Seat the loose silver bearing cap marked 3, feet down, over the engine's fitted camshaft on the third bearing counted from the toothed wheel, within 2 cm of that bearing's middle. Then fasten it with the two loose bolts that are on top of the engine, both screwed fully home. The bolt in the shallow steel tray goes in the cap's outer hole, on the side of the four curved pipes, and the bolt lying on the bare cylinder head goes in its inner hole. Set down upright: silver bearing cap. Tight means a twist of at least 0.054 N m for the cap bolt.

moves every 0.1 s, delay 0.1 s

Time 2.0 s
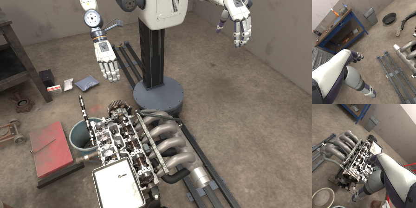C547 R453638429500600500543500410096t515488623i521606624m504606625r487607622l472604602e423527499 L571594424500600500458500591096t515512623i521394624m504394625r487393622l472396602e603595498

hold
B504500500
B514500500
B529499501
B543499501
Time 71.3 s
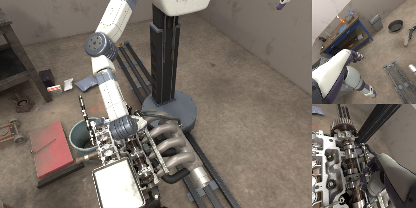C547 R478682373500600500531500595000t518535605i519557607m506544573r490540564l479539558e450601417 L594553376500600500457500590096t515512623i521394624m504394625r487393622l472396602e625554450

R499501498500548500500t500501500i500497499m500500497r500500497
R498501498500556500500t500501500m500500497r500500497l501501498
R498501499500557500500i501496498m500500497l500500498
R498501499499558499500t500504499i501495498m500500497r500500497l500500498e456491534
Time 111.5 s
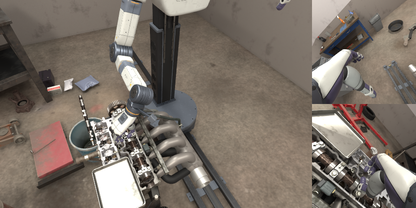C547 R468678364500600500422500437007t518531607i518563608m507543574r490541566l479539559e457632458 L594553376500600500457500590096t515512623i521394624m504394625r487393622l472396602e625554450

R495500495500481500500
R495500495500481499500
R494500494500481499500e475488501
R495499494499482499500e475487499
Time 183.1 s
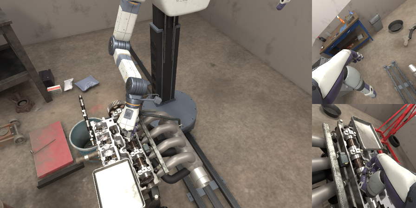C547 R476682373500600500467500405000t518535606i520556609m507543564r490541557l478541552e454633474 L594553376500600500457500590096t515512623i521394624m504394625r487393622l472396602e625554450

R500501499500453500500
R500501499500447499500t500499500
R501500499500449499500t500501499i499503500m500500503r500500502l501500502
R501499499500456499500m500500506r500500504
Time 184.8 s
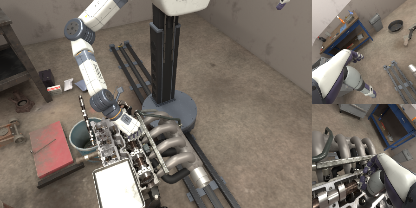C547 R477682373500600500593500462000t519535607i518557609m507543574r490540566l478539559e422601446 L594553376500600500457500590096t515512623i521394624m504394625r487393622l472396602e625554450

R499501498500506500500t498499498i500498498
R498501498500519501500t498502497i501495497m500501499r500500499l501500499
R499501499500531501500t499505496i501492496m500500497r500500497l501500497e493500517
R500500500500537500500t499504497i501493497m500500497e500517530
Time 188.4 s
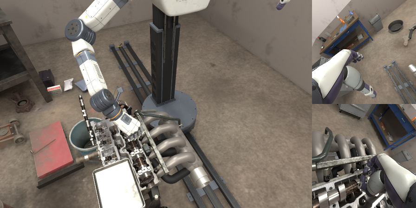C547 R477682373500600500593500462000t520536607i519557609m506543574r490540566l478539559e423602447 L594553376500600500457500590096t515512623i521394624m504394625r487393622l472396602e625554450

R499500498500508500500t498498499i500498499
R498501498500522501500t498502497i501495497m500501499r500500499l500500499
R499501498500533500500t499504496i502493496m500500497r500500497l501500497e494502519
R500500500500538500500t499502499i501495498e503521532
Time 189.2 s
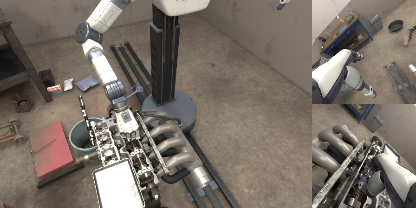C547 R476682373501600500533500406000t518535606i519556608m506543568r490540561l479540555e430617466 L594553376500600500457500590096t515512623i521394624m504394625r487393622l472396602e625554450

R499500501500552501500t501507497i501492496m500500497l500501498
R500500501500553501500r500501497
R500500501500540501500t501508497m500501498l500501498
R501501501500520501500
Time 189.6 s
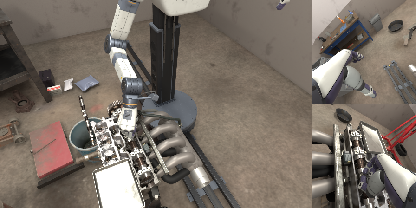C547 R476682373501600500466500406000t518536606i519556608m506544565r490541558l478541553e456634475 L594553376500600500457500590096t515512623i521394624m504394625r487393622l472396602e625554450

Ri502492495m500501498r500501498l500501498
hold
Rt501507497i501492496
Rt500503498i500497498r500500501
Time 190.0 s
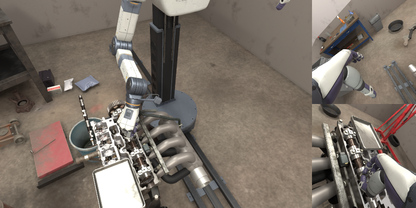C547 R476682373500600500462500408000t518536606i519556608m506545563r490542556l478542551e458635475 L594553376500600500457500590096t515512623i521394624m504394625r487393622l472396602e625554450

R501502500501498500500t500499500i500501500m500500501l500499501
R501502499501483500500t500497500i500503500
R501502499500463500500t500496502i500504500
R500502499500450500500t500497500
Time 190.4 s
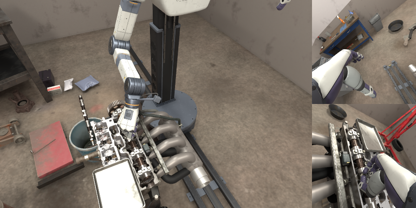C547 R476683373499600500485500401003t518533607i519557608m506545564r490542557l478541552e449631474 L594553376500600500457500590096t515512623i521394624m504394625r487393622l472396602e625554450

R501501499500446499500t500500499i499502501
R502500499500450499500t500501499i499503500m500499502r500499501l501500501
R501499499500456499500m500499505r500498503l501499504
R500499499501460499500i500501500m500500506r500497503e472453457
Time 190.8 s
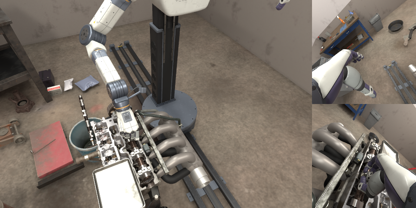C547 R477683373499600500553500415004t518533606i518561608m506544567r490541559l478540553e424611460 L594553376500600500457500590096t515512623i521394624m504394625r487393622l472396602e625554450

R499499498500462499500m500500505r500499503l500500503
R500499498500463499500m500500502l500500502
R500499499500464499500m500500502r500500502
R501498498500475499500t498500501m500500502r500500502l500500502
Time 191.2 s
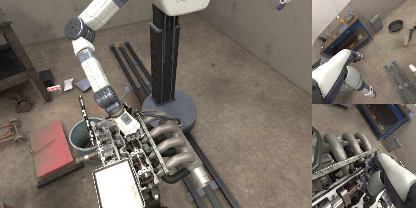C547 R477683373499600500588501453004t519533606i518561608m506544571r490539562l478540557e422602448 L594553376500600500457500590096t515512623i521394624m504394625r487393622l472396602e625554450

R501499498500489499500
Rr500501501l500500501
Rt497501500r500501501
Rt497504500i501495500m500500502r500501503l501499502
Rt498504500i501494500
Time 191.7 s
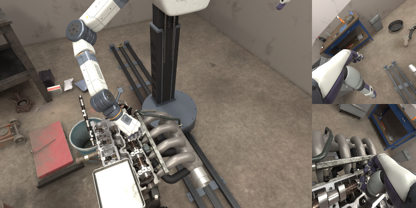C547 R477683373500600500592500462004t519533607i518561608m506543573r490540564l478540558e423603447 L594553376500600500457500590096t515512623i521394624m504394625r487393622l472396602e625554450

Ri501494500
Ri500499499
R500501498500502500500t498503499
R499501498500515500500t498500498i500497498
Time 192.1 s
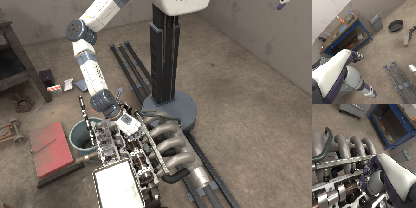C547 R477683373500600500592500462000t520535607i519557609m506543574r490540566l479539560e423603447 L594553376500600500457500590096t515512623i521394624m504394625r487393622l472396602e625554450

R499501498500529500500t498502497i501493497m500500498r500500498l500500498e491496513
R500501499500536500500t499505497i502491496m500500497r500500497l500500497e497512526
R500500500499538500500t500506497m500500497l501500497e508528536
R500500501499539500500t501508497i501492497m500500497r500500497l501500497
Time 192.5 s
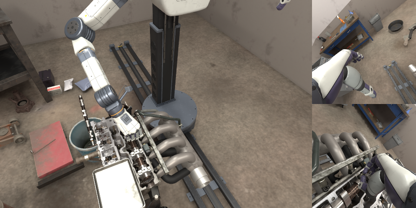C547 R477683372500600501570501429000t518535606i520555608m506543572r490540564l479539558e422607457 L594553376500600500457500590096t515512623i521394624m504394625r487393622l472396602e625554450

R500501501500541500500i500492496m500500497r500500497
R500501501500546500500m500500497l500500498e550553542
R499501501500550500500m500500497r499500497l500500498
R500501501500553501500
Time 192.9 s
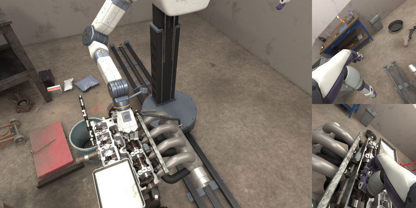C547 R476683372501600500515500401000t518535606i519555608m506543568r491540561l479539555e441627473 L594553376500600500457500590096t515512623i521394624m504394625r487393622l472396602e625554450

R500501502501548501500m500500497r500501497l500501498
R500501502501529501500
R499502502501510501500m500500497r500501498l500501498
hold
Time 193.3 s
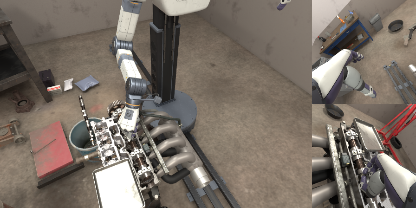C547 R477682373500600500463500407000t517535606i519555609m506544565r490541558l479540552e460636475 L594553376500600500457500590096t515512623i521394624m504394625r487393622l472396602e625554450

hold
Rt502505498i501495497m500501499r500501499
R498502502501496500500t500501499i500499499m500500501r500501500
R498502501501478500500t500498500i500502500r500500501l500500501
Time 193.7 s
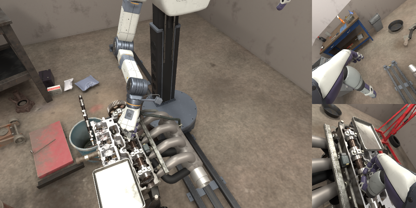C547 R477682373500600500463500407000t517535606i519555609m506544563r490542557l479541552e459635475 L594553376500600500457500590096t515512623i521394624m504394625r487393622l472396602e625554450

R498502500500458500500t500496501i500504500e438472491
R499502500500448500500t500496501
R501501500501447499500t500498500
R502500499501452499500t500502500i499503500m500500502r500499502l500500501
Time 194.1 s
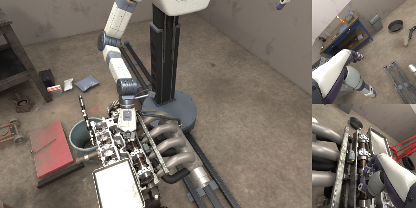C547 R476683373499600500519500402005t517531607i519559608m506544565r490541558l478541553e433620468 L593553376500600500457500590096t515512623i521394624m504394625r487393622l472396602e625554450

R502499499500457499500m500500505r500499504l500500502
R501499500500460499500m500500506r500499504e476459460
R499499500500461499500t501501499m500500506r500500504l501498503
R499500499500462499500m500500502r500500502l501498503
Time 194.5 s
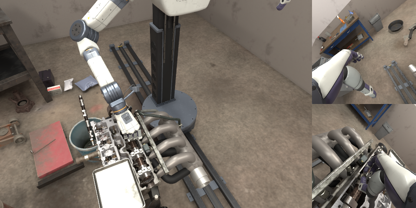C547 R477683373499600500572501431004t517533607i518561609m506543570r490540562l478540555e421604453 L594553376500600500457500590096t515512623i521394624m504394625r487393622l472396602e625554450

R500499498500466499500m500500502r500500502
R501499498500479499500i500499499l500500502
Rt497499501
hold
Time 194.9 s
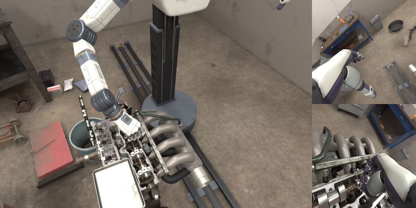C547 R477683373500600500592500462004t520533606i518561608m506543572r490540564l479539558e423604448 L594553376500600500457500590096t515512623i521394624m504394625r487393622l472396602e625554450

Rt496500501
Rt497504500i500495500m500500502r500500502l500500502
Rt498504500i501495500
R500500498500500500500i500495500
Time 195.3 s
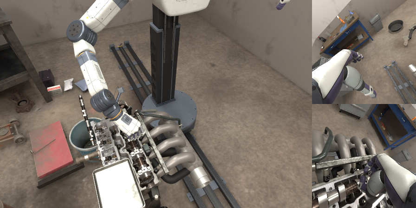C547 R477683373500600500592500462002t519534606i518559608m506543574r490540565l479539559e423604448 L594553376500600500457500590096t515512623i521394624m504394625r487393622l472396602e625554450

Rt498503500i500500499
R500501498500505500500t498498499i500499499
R499501498500519500500t498501498i501496498m500501499r500500499l501500499
R500501498500532500500t498504497i501493497m500500497r500500497l501500497e493501518
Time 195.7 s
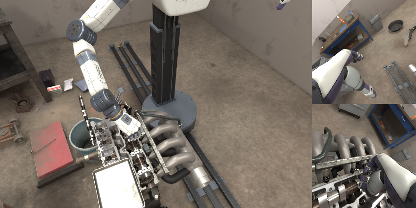C547 R477683373499600500590501456000t519535606i518557608m506543574r490540566l478539560e422603449 L594553376500600500457500590096t515512623i521394624m504394625r487393622l472396602e625554450

R500500500500539499500t499507497i501493497e502519532
R500500501500540499500m500500497r500500497l501500497e514534540
R500501501500541500500t501508496i501494497m500500497r500500497l501500497
R500501501500544501500i501493497m500500497
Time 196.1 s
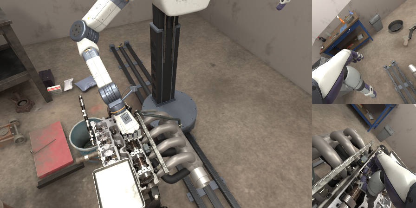C547 R477683372500600500554500416000t517535606i519556608m507543571r491540563l479539557e427614463 L594553376500600500457500590096t515512623i521394624m504394625r487393622l472396602e625554450

R500501501500549500500m500500497r500500497l500500498
R500501501500552500500m500500497r500500497l500500498
R500501501500553501500
R501501501501539501500m500500497r499501498l500501498
